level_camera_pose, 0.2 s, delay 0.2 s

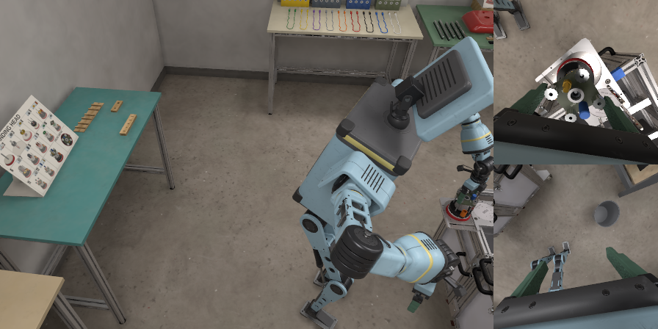R 512 1115 572, 0 100 1, -56 1 -83, 110. L 1032 1394 1204, 0 100 1, 86 -1 52, 103. Base. Camera 2107, -1 70 72, 100 2 0
R628779393500600501444501417110 L758848551500600501586499552103 B500500500

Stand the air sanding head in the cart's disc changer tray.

L758848551500600500586500552063
